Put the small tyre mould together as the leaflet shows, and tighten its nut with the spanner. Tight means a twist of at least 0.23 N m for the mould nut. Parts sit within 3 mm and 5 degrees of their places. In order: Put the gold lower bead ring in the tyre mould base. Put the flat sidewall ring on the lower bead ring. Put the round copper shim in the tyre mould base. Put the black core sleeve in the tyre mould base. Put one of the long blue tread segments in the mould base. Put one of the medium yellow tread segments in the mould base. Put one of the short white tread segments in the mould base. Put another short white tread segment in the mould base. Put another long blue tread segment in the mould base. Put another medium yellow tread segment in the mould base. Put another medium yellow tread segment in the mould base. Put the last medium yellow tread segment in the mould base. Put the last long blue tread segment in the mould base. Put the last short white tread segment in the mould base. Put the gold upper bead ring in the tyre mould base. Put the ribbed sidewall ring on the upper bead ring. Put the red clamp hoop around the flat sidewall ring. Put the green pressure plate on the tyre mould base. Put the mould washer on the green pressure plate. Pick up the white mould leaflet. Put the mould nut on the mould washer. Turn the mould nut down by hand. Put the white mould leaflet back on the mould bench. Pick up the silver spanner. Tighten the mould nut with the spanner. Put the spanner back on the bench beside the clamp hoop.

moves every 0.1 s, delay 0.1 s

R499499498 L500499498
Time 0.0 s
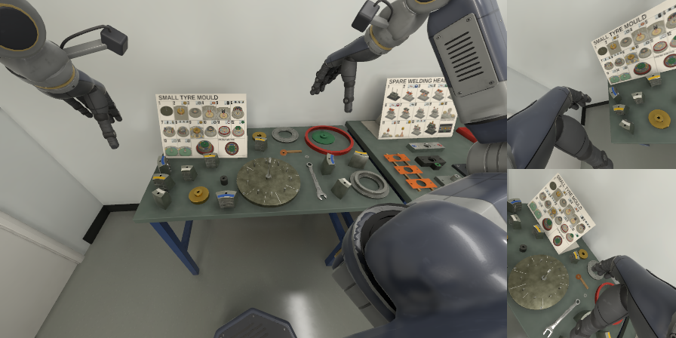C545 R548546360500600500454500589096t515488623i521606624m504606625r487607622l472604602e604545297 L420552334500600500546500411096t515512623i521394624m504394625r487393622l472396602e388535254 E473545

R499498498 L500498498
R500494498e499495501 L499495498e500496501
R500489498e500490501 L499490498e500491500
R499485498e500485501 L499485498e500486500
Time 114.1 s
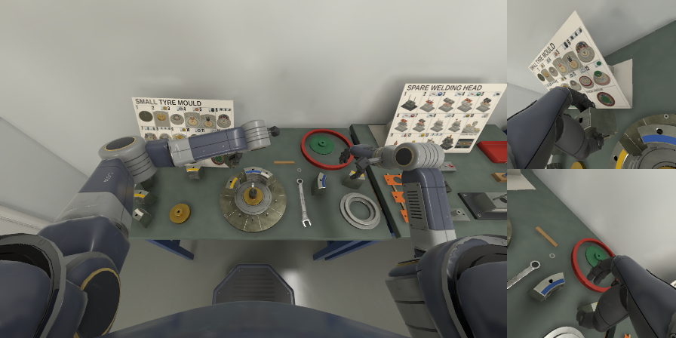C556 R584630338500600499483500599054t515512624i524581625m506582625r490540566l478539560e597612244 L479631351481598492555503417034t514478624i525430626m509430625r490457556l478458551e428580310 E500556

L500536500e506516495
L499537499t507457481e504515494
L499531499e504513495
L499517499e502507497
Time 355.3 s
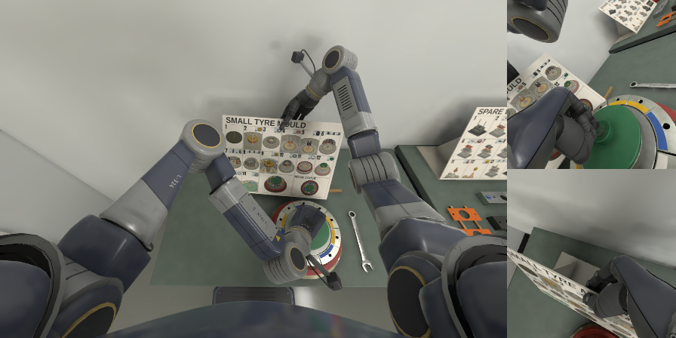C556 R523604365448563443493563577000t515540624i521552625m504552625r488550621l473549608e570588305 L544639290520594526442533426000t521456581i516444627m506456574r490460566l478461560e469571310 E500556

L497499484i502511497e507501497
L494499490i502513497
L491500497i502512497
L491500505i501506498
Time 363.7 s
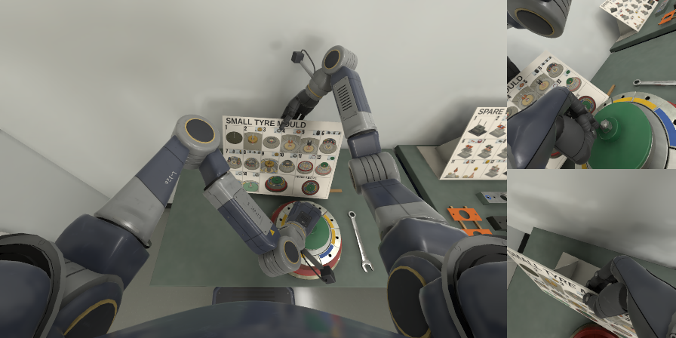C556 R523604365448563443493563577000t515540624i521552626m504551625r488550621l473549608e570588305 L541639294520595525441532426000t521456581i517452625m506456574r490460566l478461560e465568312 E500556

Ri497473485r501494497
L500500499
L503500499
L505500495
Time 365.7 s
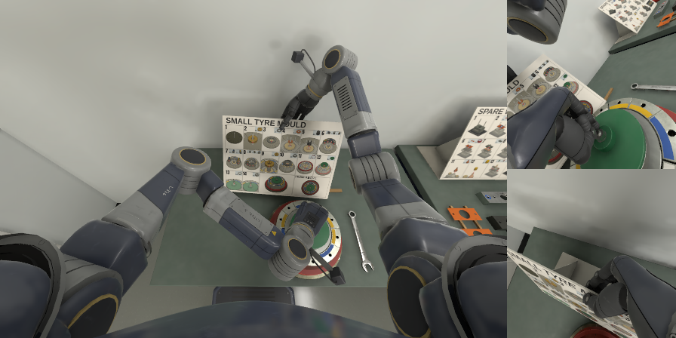C556 R523604365448563443493563577000t515540624i521551625m504551625r488550621l473549608e570588305 L546638293520595525441532426000t521456581i517454624m506456574r490460566l478461560e457590306 E500556

Le484534478
Le486532475
Le487530472
Le490525475
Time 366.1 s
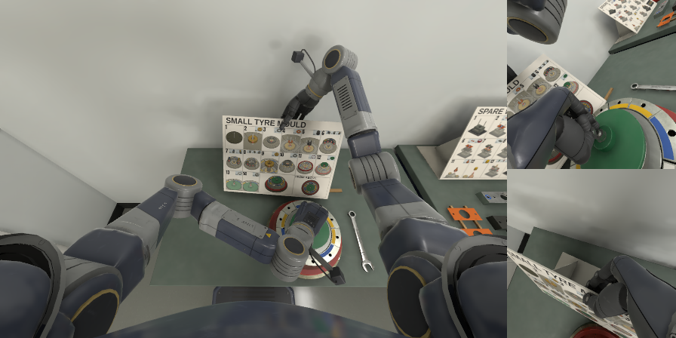C556 R523604365448563443493563577000t515540624i521551625m504551625r488550621l473549608e570588305 L546638293520595525441532426000t521456581i517454624m506456574r490460566l478461560e449608293 E500556

hold
hold
hold
hold
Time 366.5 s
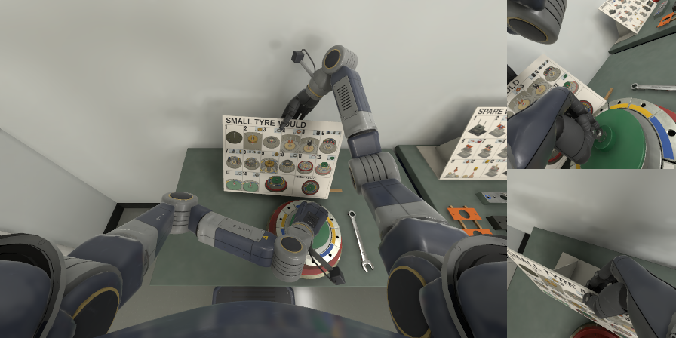C556 R523604365448563443493563577000t515540624i521551625m504551625r488550621l473549608e570588305 L546638293520595525441532426000t521456581i517454624m506456574r490460566l478461560e448611290 E500556

hold
L494489503
L487480509500499500500
L478481519499497501500
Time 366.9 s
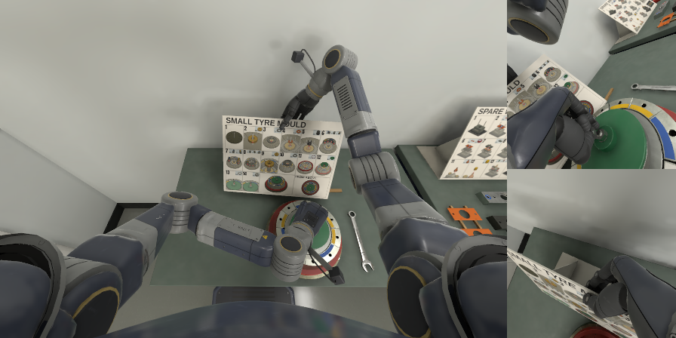C556 R523604365448563443493563577000t515540624i521551625m504551625r488550621l473549608e570588305 L544635295520595525441533426000t521456581i517454624m506456574r490460566l478461560e446610291 E500556

L469486527498496502500
L462491533497496502500e461492502
L458495536498496502500e456490500
L457497537498495502500e456489497
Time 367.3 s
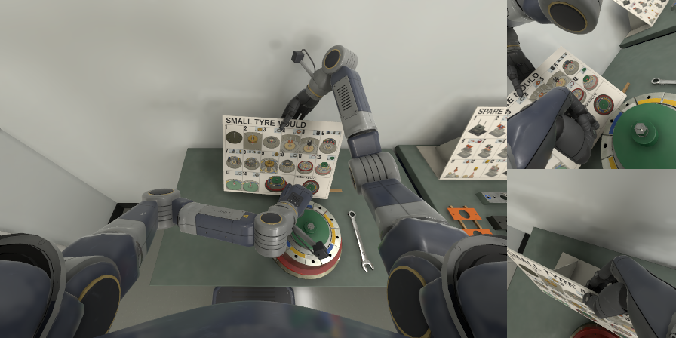C556 R523604365448563443493563577000t515540624i521551625m504551625r488550621l473549608e570588305 L532630305517596524445529422000t521456581i517454624m506456574r490460566l478461560e435608292 E500556

L457497537497495502500e459488495
L457497537497495502500e461486494
L457497536497495502500e463485493
L455497534497495502500e464484491
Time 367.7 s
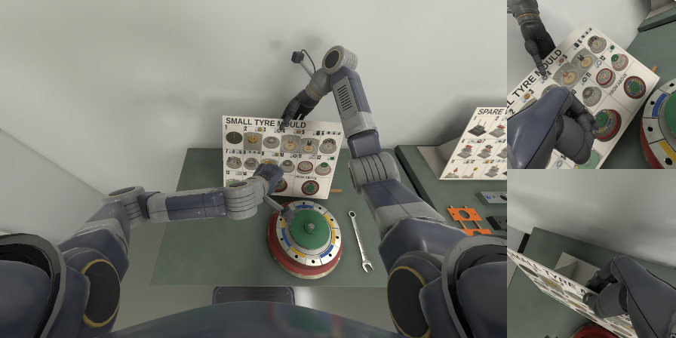C556 R523604365448563443493563577000t515540624i521551625m504551625r488550621l473549608e570588305 L513629323513597521450524417000t521456581i517454624m506456574r490460566l478461560e416603290 E500556

L452497531497494502500e464484488
L449497525497494501500e466485483
L447496519497494502500e467485480
L445497511497494502500e468484475
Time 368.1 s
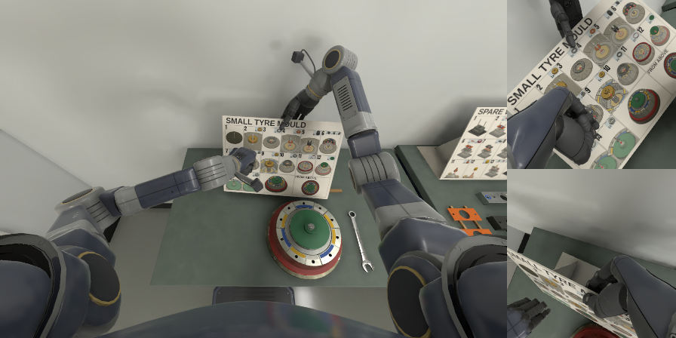C556 R523604365448563443493564577000t515540624i521551625m504551625r488550621l473549608e570588305 L492628336509598517457519412000t521456581i517454624m506456574r490460566l478461560e400596284 E500556

Ri497472484m501493497r501495498 L444498503497494502500e468484470
L444498494496494502500e470486464
L446498486496494501500e472486459
L448499479497495501500e475484453
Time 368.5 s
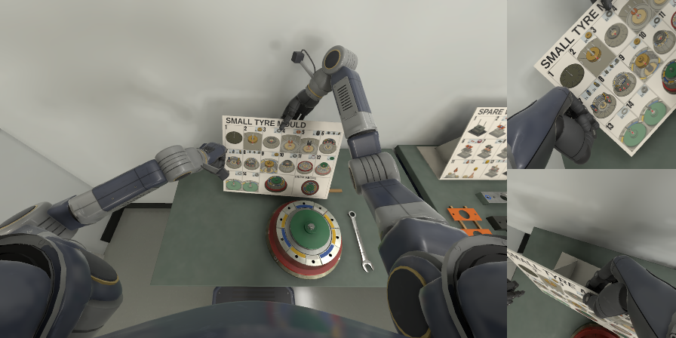C556 R523604365448563443493564577000t515540624i521551625m505552625r488550621l473549608e571588305 L467627339505599512464513407000t521456581i517454624m506456574r490460566l478461560e386590269 E500556

L450499473497495502500e479483449
L452499468496495502500e483481445
L454500465496495501500e488479441
L455499465497495501500e494475441
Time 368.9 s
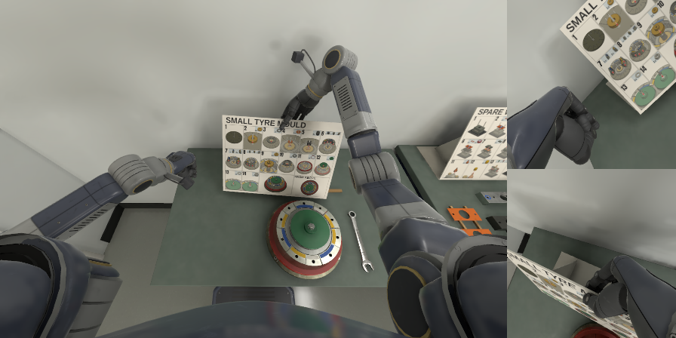C556 R523604365448563443493564577000t515540624i521551625m505552625r488550621l473549608e571588305 L442627326502600507473507404000t521456581i517454624m506456574r490460566l478461560e375580238 E500556

L457499466497495501500
L463500470497496501500e502467456
L469501475497497501500e500457469
L472501478497497500500e499440485
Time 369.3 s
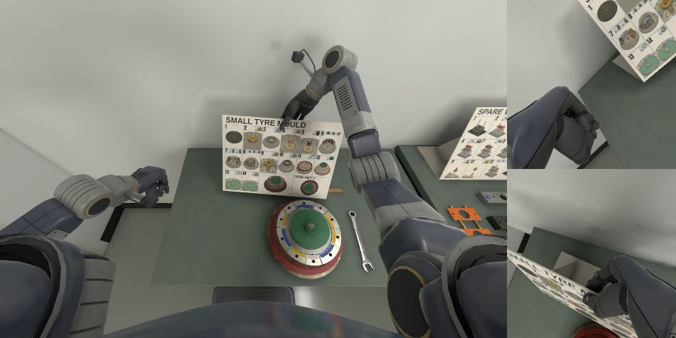C556 R523604365448563443493563577000t515540624i521551625m505552625r488550621l473549608e571588305 L425627313501600504479504402000t521456581i517454624m506456574r490460566l478461560e376570220 E500556

L474504480498497500500e500429497
L477507482499498501500e503438505
L485505488499499500500e503464505
Le501489505
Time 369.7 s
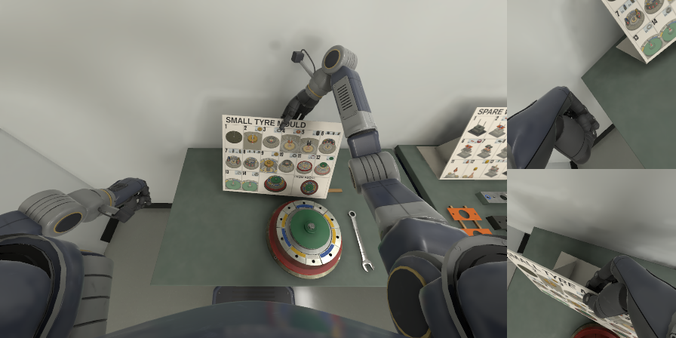C556 R523604365448563443493564577000t515540624i521551625m505552625r488550621l473549608e571588305 L413629304500600501483501402000t521456581i517454624m506456574r490460566l478461560e376542216 E500556

L500499498
hold
R500499499
R487496499
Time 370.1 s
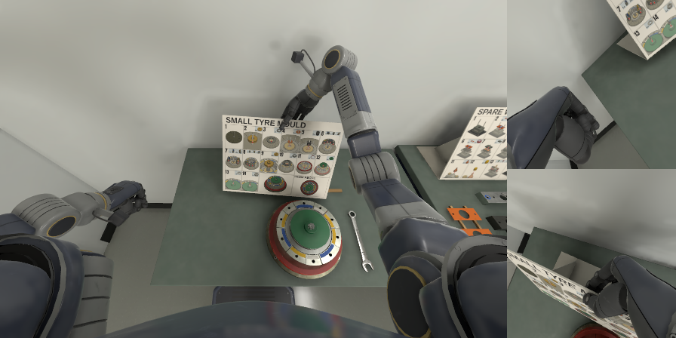C556 R523604365448563443493563577000t515540624i521551625m505552625r488550621l473549608e571588305 L412629303501600500483500401000t521456581i517454624m506456574r490460566l478461560e377539216 E500556

R469493499
R457491499500500499500
R453490499
R452490500500499500500e475486510
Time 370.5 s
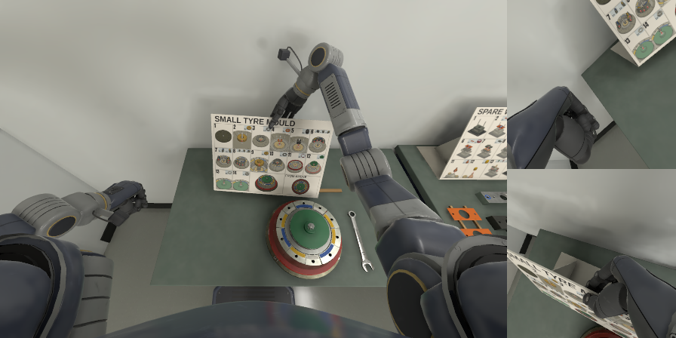C556 R511602365448564443494564577000t515540624i521551625m505552625r488550621l473549608e564587308 L412629303500600500483500401000t521456581i517454624m506456574r490460566l478461560e377539216 E500556

R453490500e475484509
R453489499501499500500
R453490499t504541475m500492496r501493497l498500500
R457493500l499500500
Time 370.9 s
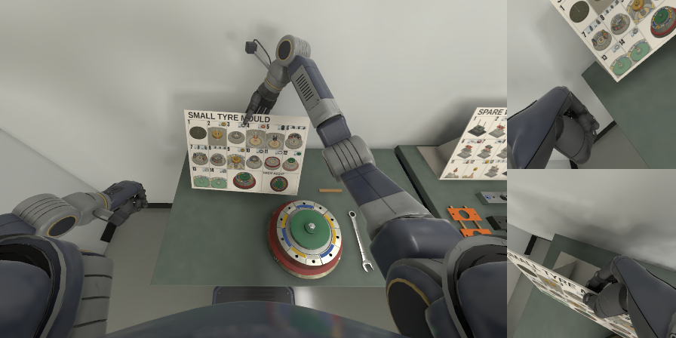C556 R489598366449564443493563577000t515540624i521551625m505552625r488550621l473549608e553580311 L412630303500600500483500401000t521456581i517454624m506456574r490460566l478461560e377539216 E500556

R463496500500500500500
R477505500
R491516501
R500522501
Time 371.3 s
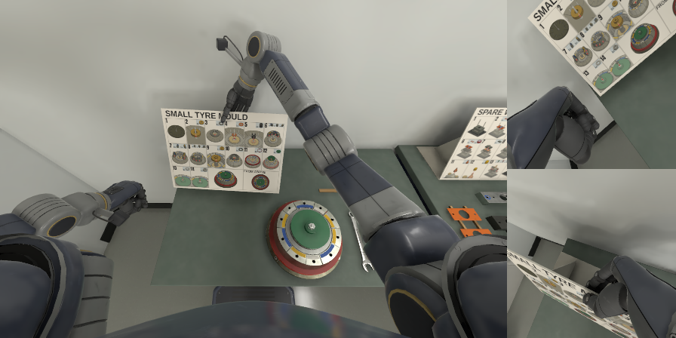C556 R473599367450565443492563578000t515539624i521551625m504552625r488550622l472549608e541576312 L412630303501600500483500401000t521456581i517454624m506456574r490460566l478461560e377539216 E500556

R502522501
R502520500502501499500
R501517499505502499500
R501512498509505497500
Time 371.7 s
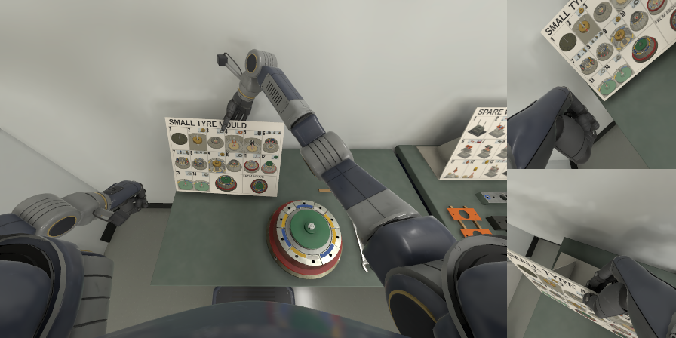C556 R472608367450566444493562578000t515539624i521551625m504552625r488550622l472549608e541580311 L412629303500600500483500401000t521456581i517454624m506456574r490460566l478461560e377539216 E500556

R502507498513507496500
R502503498510505497500
R501501498504502499500
R501499499
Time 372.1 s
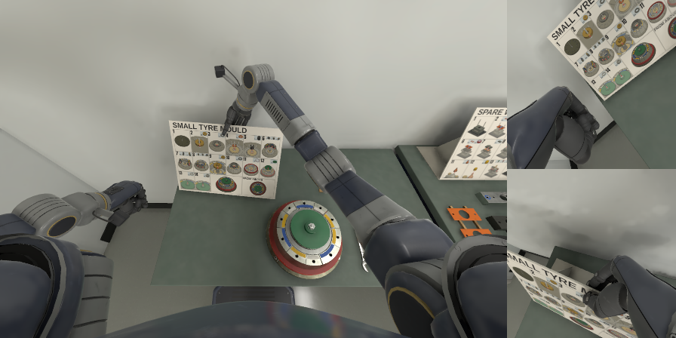C556 R472613368450576459502549587000t515540624i521551625m504551625r488550621l472549609e545588308 L412630303501600500483500401000t521456581i517454624m506456574r490460566l478461560e377539216 E500556

hold
R501500499t503535480i498476487m500494498r501494497
Rt501516494i499490496m500498499r500498499
Rt500499500i500501500m500501500r500501500l500501500
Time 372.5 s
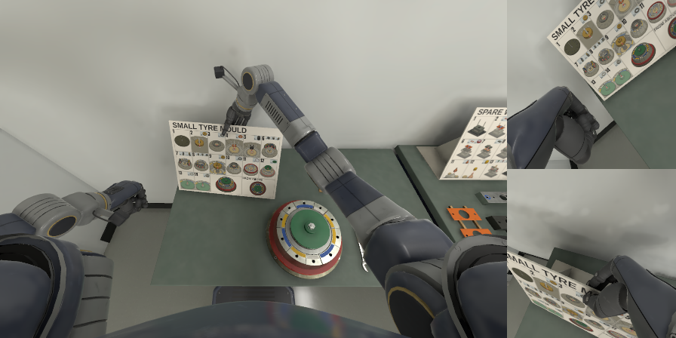C556 R472613368449576459502548588000t515539624i521551625m504551625r488550621l472549609e545588308 L412630303501600500483500401000t521456581i517454624m506456574r490460566l478461560e377539216 E500556

Rt500498500i500502500m500502500r500502500l499502500
R501501498t500498500i500503500m500503500r500503500l500504500
Rt500497500i500504500m500504500r500504500l500504500e503498501
Rt500490500i500511500m500511500r500511500l500514500
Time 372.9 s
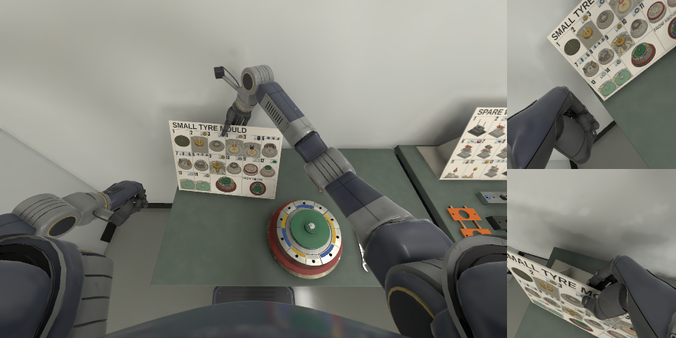C556 R472613368449576459502548587003t516536624i521554626m504554625r488553622l472552608e545588308 L412630303501600500483500401000t521456581i517454624m506456574r490460566l478461560e377539216 E500556

Rt500484500i500517500m500517500r500515500l499518501
Rt500488500r500511500
Rm500508500r500511500l500511500
Rl501506500
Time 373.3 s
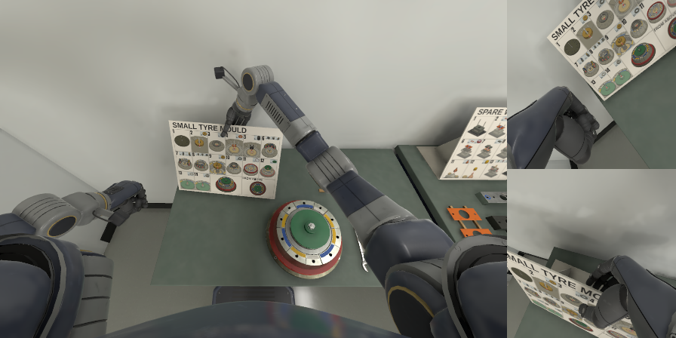C556 R472613368449576459502548588034t515522624i521571626m504571625r488567622l471570609e546588308 L412629303501600500483500401000t521456581i517454624m506456574r490460566l478461560e377539216 E500556

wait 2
Rr499500500
R501498499
hold
R501498499
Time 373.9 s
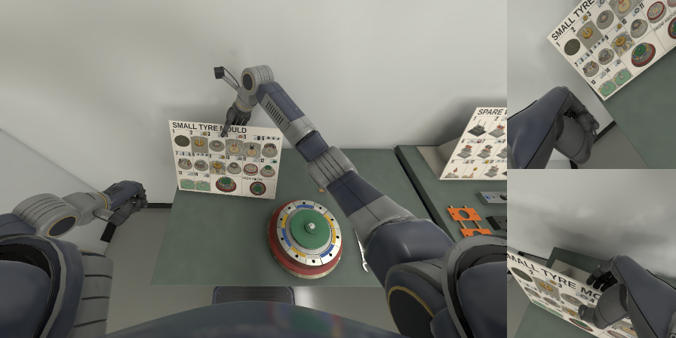C556 R472613368449576459502548588036t515521624i521572626m504572625r487573622l472575609e546588308 L412630303500600500483500401000t521456581i517454624m506456574r490460566l478461560e377539216 E500556

R502491503500501500500
R502481509
R502476512499501501500
R502474512499502501500
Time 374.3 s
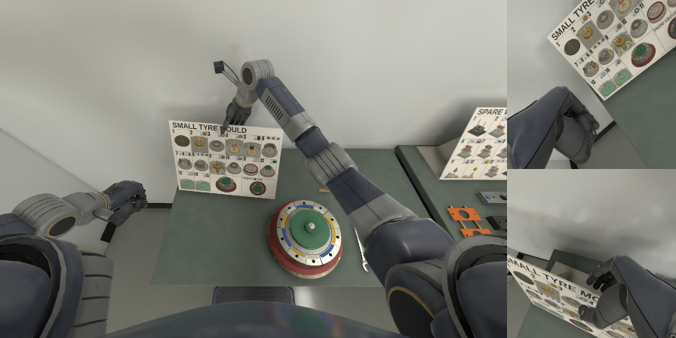C556 R473609370449576460503548587036t515521624i521572626m504572625r487573622l472575609e545584310 L412629303500600500483500401000t521456581i517454624m506456574r490460566l478461560e377539216 E500556

R502472510
R502469507
R502470500
R501474492
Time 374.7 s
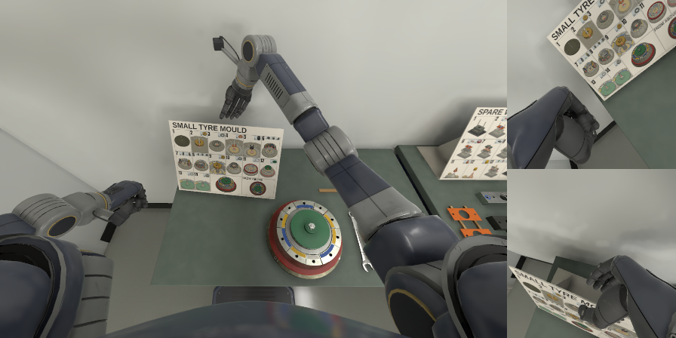C556 R473595375448575460504549587036t515521624i521572626m504572625r487573622l472575609e542573313 L412630303500600500483500401000t521456581i517454624m506456574r490460566l478461560e377539216 E500556

R501483481
R501493470501499499500
R501502470501498499500
R500508477e508515496
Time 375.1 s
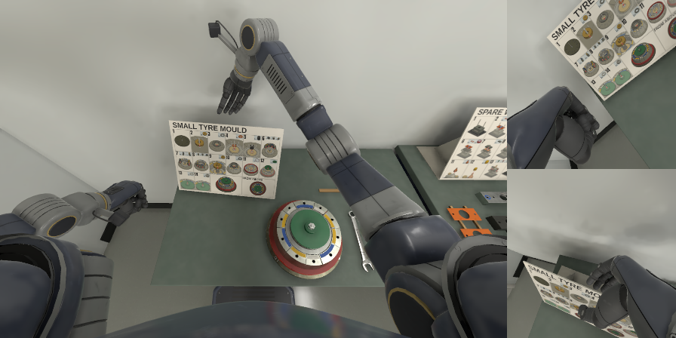C556 R473589368449576460504548587036t515521624i521572626m504572625r487573622l472575609e544576313 L412630303501600500483500401000t521456581i517454624m506456574r490460566l478461560e377539216 E500556

R500507487500499500500
R501502495
hold
hold
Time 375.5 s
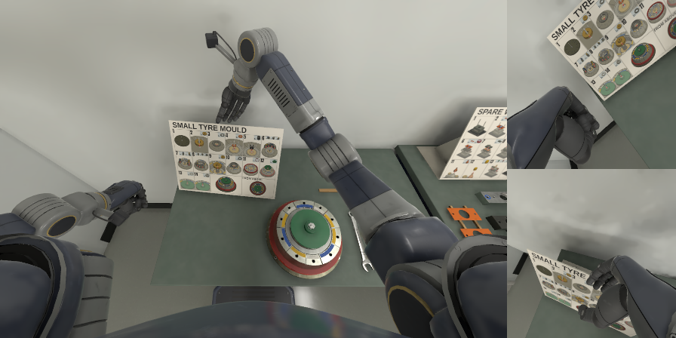C556 R472591362449576460503548588036t515521624i521572626m504572625r487573622l472575609e546580312 L412629303501600500483500401000t521456581i517454624m506456574r490460566l478461560e377539217 E500556

hold
Rt500498501i500504501m500498499
Rt499489502i498514502m501485490r501492497l501496499
Rt499478501i496524500m501473471r501476482l504480493
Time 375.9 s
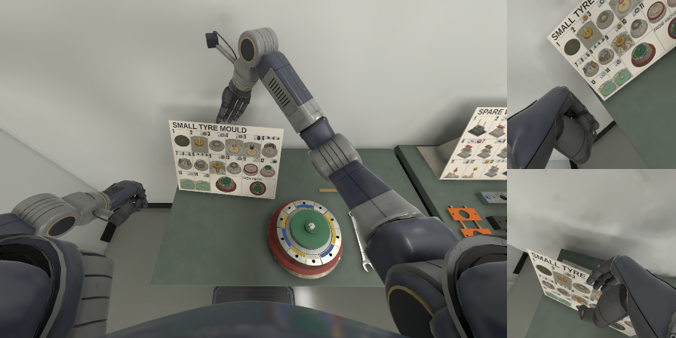C556 R473591362449576460503548588038t515519625i521575626m504570624r487573621l472575609e546580311 L412629303500600500483500401000t521456581i517454624m506456574r490460566l478461560e377539216 E500556

Rt500473498i495526497m502477460r502470462l506467475
Rt500478497i496518496m501489464r503479452l505472459
Rm501498480r502492470l501487462
Ri499503499l501498480
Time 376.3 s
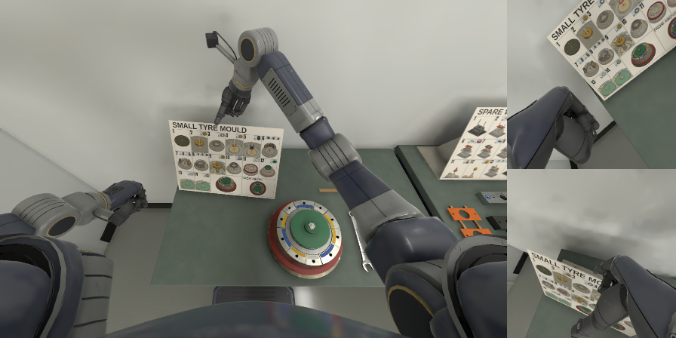C556 R473591362449576460503548588069t515490624i515604624m506544579r490540575l479539574e546580311 L412629303501600500483500401000t521456581i517454624m506456574r490460566l478461560e377539216 E500556

Rm500500497r500500498
Rr500501496l501500497
hold
Rr500500498
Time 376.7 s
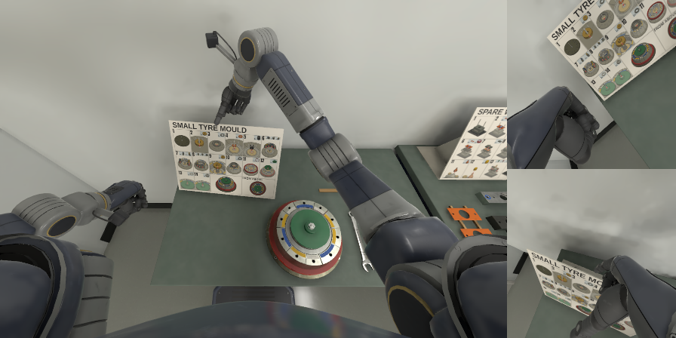C556 R473591362449576460503548588072t515488623i515605624m506544574r490540568l479539561e546580311 L412629303500600500483500401000t521456581i517454624m506456574r490460566l478461560e377539216 E500556

Rr500500499l500500499
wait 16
Re503497501
Re508491504
R501499499e513487505
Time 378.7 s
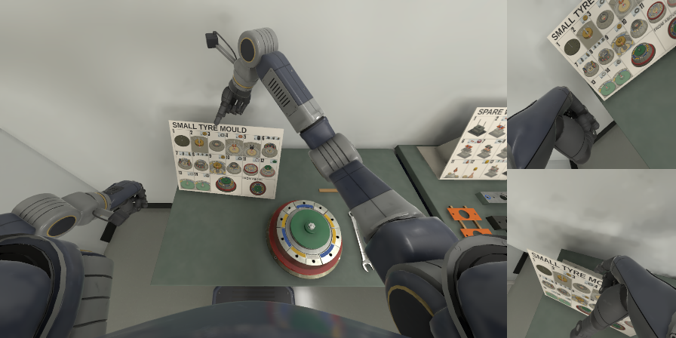C556 R472591362449576460503548588072t515487623i515605624m506544574r491540566l479539560e547580312 L412629303501600500483500401000t521456581i517454624m506456574r490460566l478461560e377539216 E500556

Re514486505
Re512487504
hold
hold
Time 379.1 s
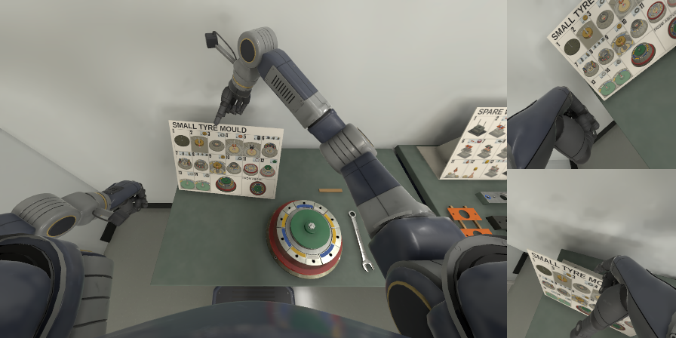C556 R472591362449576460503548588072t515487623i515605624m506544574r491540566l479539560e553574314 L412629303501600500483500401000t521456581i517454624m506456574r490460566l478461560e377539216 E500556

hold
hold
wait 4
R519499494502494499500t500505502i500489502
R538499489503489497500t500512502i500482498
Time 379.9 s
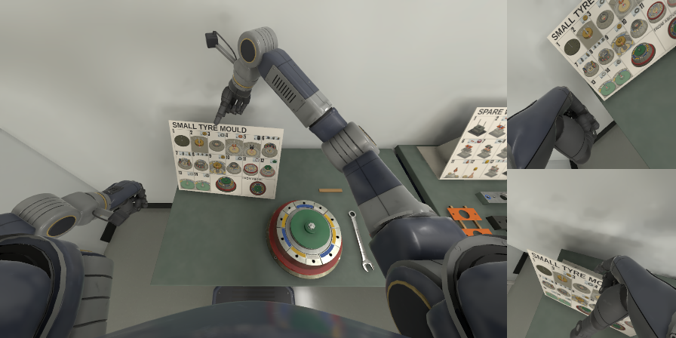C556 R472591362449576460503548588072t515487623i515605624m506544574r491540566l479539560e553574314 L412629303500600500483500401000t521456581i517454624m506456574r490460566l478461560e377539216 E500556

R550499486504486496500t500512501i500484496e536506494
R555500483506483495500t500511500i500487486e539506491
R557502481506482495500i501489485e538510487
R555504480506482496500i501490489e538512483
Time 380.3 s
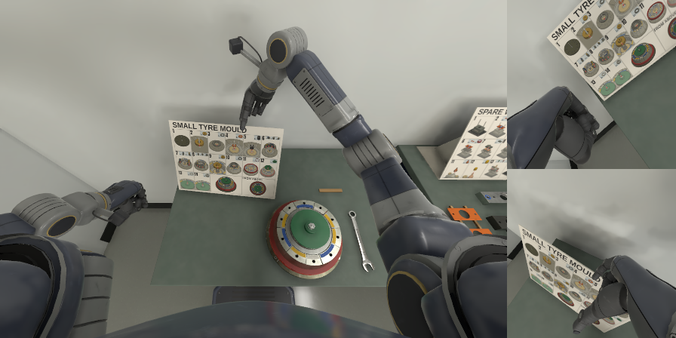C556 R496592355465583456484541590044t515503627i515581615m506544574r491540566l479539560e572579309 L412629303500600500483500401000t521456581i517454624m506456574r490460566l478461560e377539216 E500556

R554506479507481496500t500501497i501490496e537513480
R553509477507481496500t501506492i501496499e536515476
R552513475507481497500t501512484i500496500e534518472
R552515473507481498500t501511484e531520467
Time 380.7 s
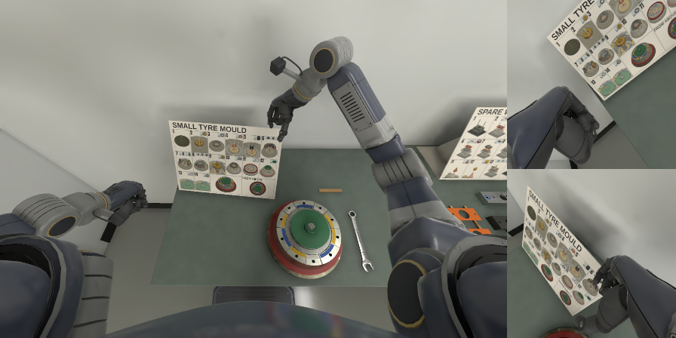C556 R520596346482589459461532586033t516509620i517571607m506544574r491540566l479539560e589586298 L412630303501600500483500401000t521456581i517454624m506456574r490460566l478461560e377539217 E500556

R550518472507481499500t500509490e529521463
R548520471507481499500t501508496e532515458
R546523469508481499500t500504499i501494498m500500499r500500499l500500499e528515454
R543525468508482500500t500499500i500500499m501500500l500501500e518521450
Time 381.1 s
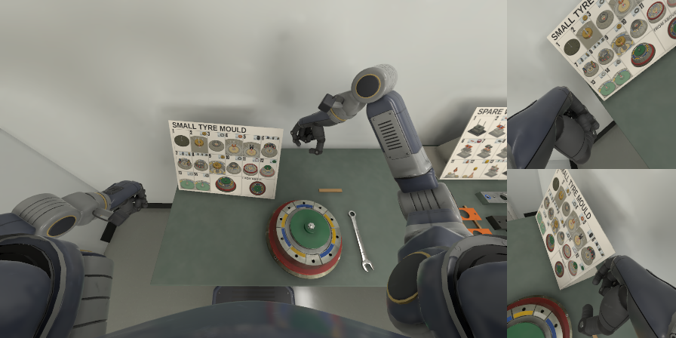C556 R540603335494593465441525577021t516520607i517570608m506544574r491540566l479539560e599593284 L412629303501600500483500401000t521456581i517454624m506456574r490460566l478461560e377539217 E500556

R541528467507482500500t501502500i500501500m500500501l500500501e510524449
R540530467507482501500t501503500m500500501r499500500l500500501e510517446
R537532466507482502500i500501501e505515444
R536534466507482502500e495518447
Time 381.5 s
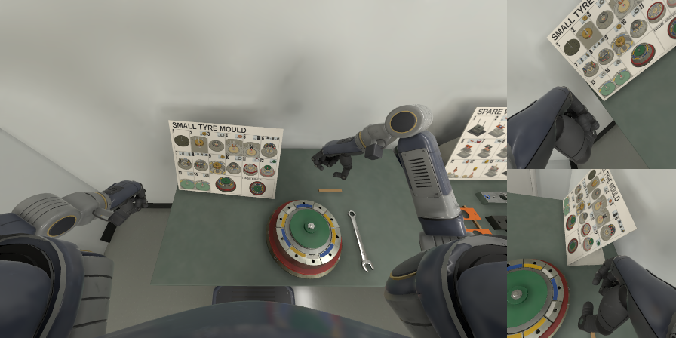C556 R559616322501597476422516560018t517523606i517569607m506543575r490540566l479539560e605602260 L412629303501600500483500401000t521456581i517454624m506456574r490460566l478461560e377539217 E500556

R536534465507482502500e487518451
R536534465507482502500e485515456
R536534466506483503500e485511461 L500500499
R536535466506483504500e487507467
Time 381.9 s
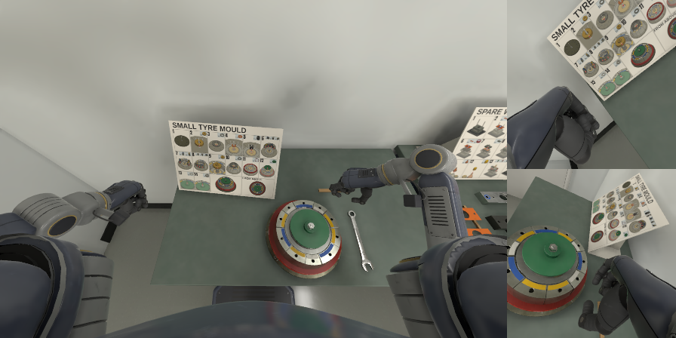C556 R575632307502599488408507538017t517525606i517569608m506543575r490540566l479539560e600610237 L412629304500600500483500401000t521456581i517454624m506456574r490460566l478461560e376539217 E500556

R536535465506482504500e490502472
R536535466505482504500
R532534471504485504500e489505491
R526534476504488503500e482513501
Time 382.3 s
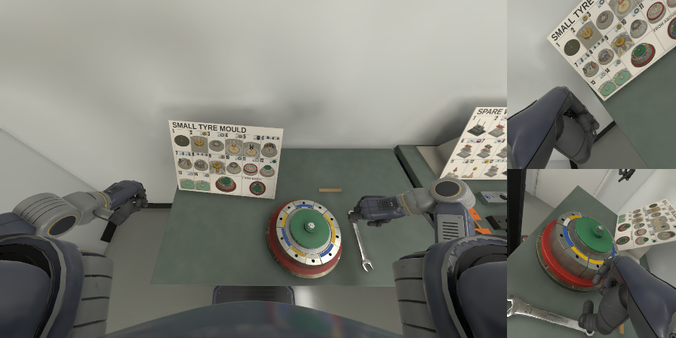C556 R590648292497600497401498513017t517525606i517569608m506543575r490540566l479539560e595612224 L412629304500600500483500402000t521456581i517454624m506456574r490460566l478461560e376539217 E500556

R514534486502492501500e484512504
R504531496500497500500
R500518500
R500505500
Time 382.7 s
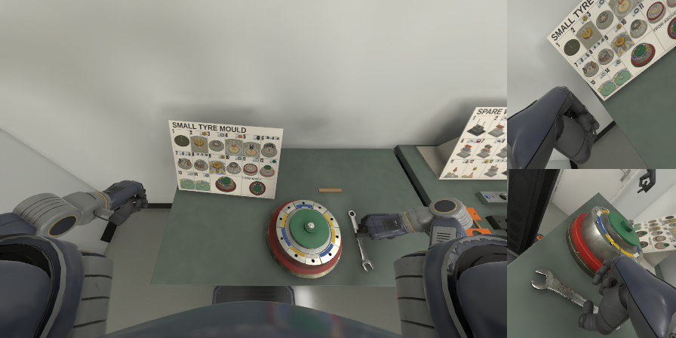C556 R597664286493600500400493501017t517525606i517569608m506543575r490540566l479539560e589617225 L412629304500600500483500401000t521456581i517454624m506456574r490460566l478461560e376539217 E500556

hold
hold
hold
R500500499
R500506499
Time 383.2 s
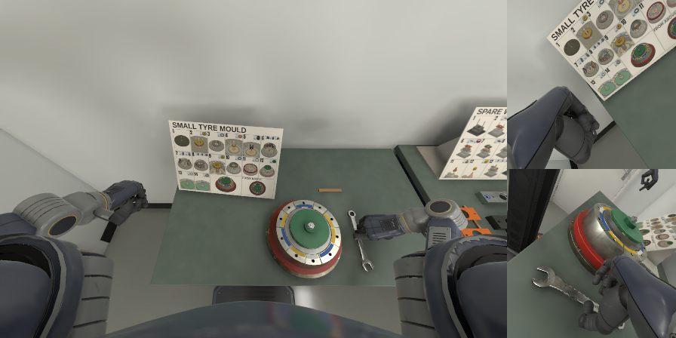C556 R597664286494600500400494501017t517525606i517569608m506543575r490540566l479539560e589617225 L412629304500600500483500401000t521456581i517454624m506456574r490460566l478461560e376539217 E500556

R499515499500499500500
R499520500
R500518500
R500514499
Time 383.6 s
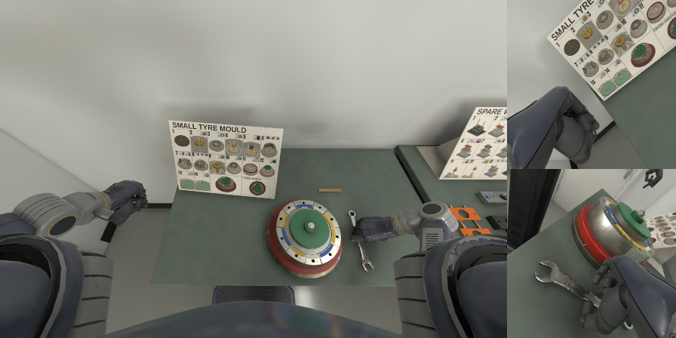C556 R597671286494600500400494500017t517525606i517569608m506543575r490540566l479539560e588617226 L412629304500600500483500401000t521456581i517454624m506456574r490460566l478461560e376539217 E500556

R500510499
R500506499
hold
Rt500499501
